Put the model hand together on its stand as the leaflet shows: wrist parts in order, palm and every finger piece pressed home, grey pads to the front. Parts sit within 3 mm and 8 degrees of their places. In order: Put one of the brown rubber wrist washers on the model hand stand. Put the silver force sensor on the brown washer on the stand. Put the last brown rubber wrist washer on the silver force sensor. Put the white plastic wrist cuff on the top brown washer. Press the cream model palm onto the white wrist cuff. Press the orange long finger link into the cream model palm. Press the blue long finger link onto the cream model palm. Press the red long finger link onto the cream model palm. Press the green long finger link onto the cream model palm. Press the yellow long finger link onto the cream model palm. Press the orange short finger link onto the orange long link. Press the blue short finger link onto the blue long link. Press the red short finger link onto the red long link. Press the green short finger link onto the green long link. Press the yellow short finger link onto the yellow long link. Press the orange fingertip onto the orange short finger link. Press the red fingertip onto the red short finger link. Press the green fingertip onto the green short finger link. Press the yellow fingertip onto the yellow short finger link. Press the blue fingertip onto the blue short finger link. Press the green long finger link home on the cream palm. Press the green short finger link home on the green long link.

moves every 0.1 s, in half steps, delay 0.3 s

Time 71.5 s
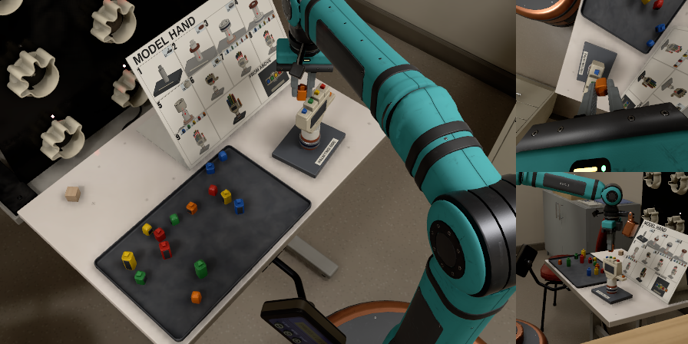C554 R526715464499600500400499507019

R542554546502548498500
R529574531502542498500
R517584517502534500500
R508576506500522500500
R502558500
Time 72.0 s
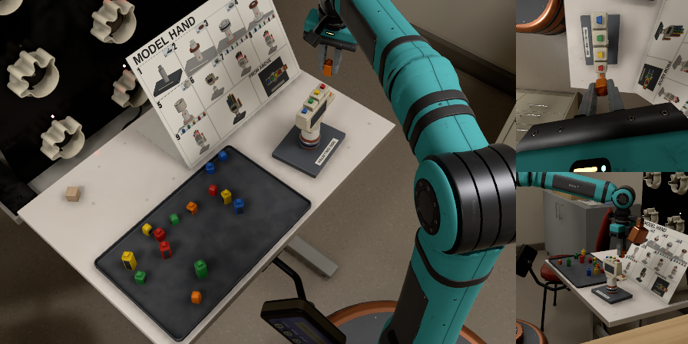C554 R540716480500600500409500542019

R500536498
R500520498
hold
hold
hold
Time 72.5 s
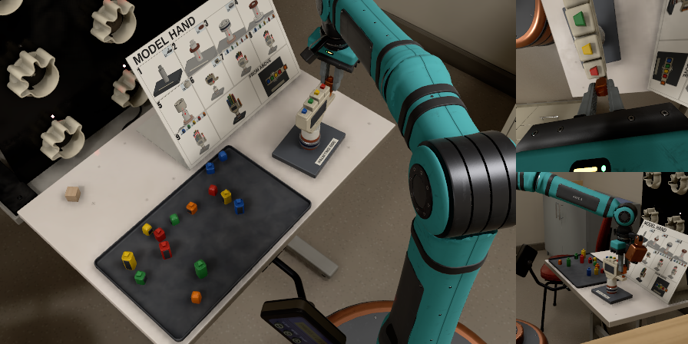C554 R542732482500600500417500556019

hold
hold
R500498496
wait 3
R502498498502502500500
R504500498
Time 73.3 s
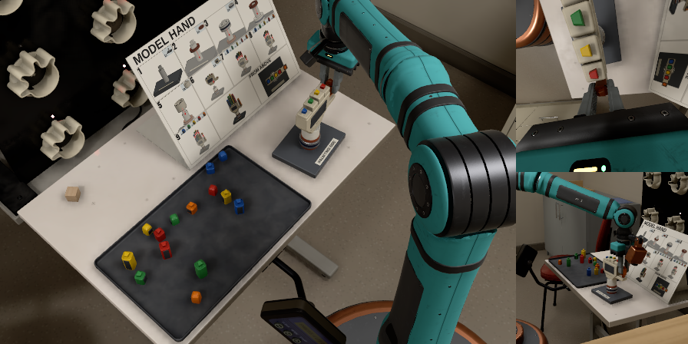C554 R542733482500600500417500556019

R504502498502502498500
R502504498
R500506498
R502508498
R502510498
R502508498
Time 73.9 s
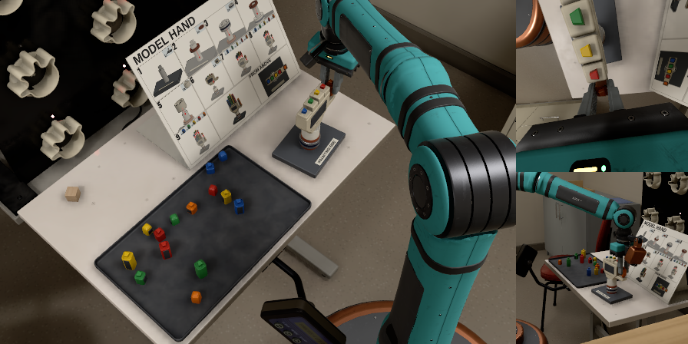C554 R542734482501600500418500557019

R502506498
R502504498
R502502498
R502498498
hold
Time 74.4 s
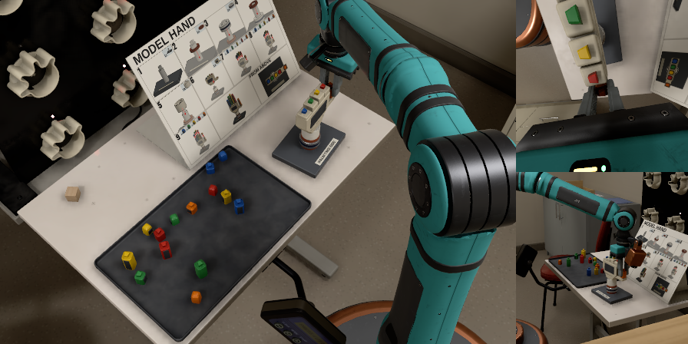C554 R542736482501600500418500557019

R500496498
hold
hold
R502496498502500500515
R502496498502500500510
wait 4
R500482498
R500462496
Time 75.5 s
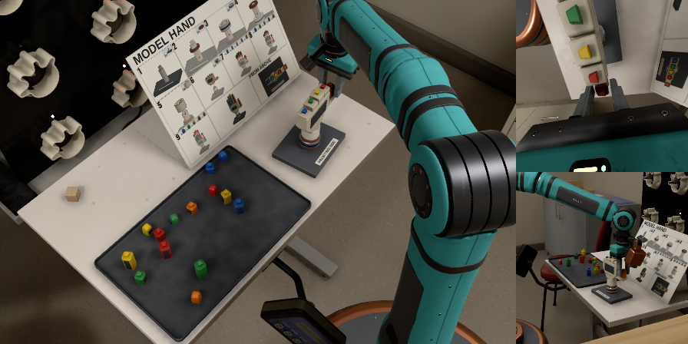C554 R542735482501600501418500557029

R498428494500504500500
R493404486500510500500
R472404463500520500500
R449426436500528500500
R428464415500530500500
R420496405500528500500
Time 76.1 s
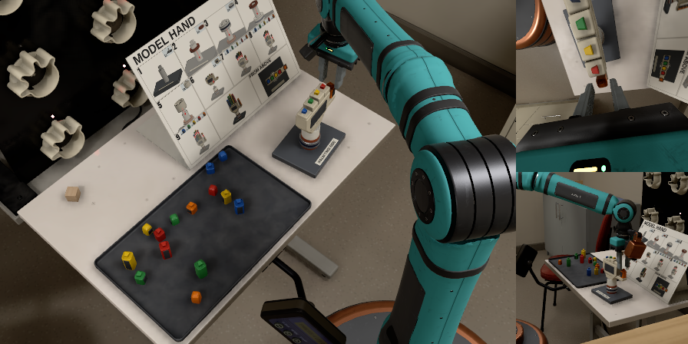C554 R542726482501600501419500559029

R416516402498526500500
R416522400498526502500
R416522400498524502500
R415520398500524502503
R415520398500524502500
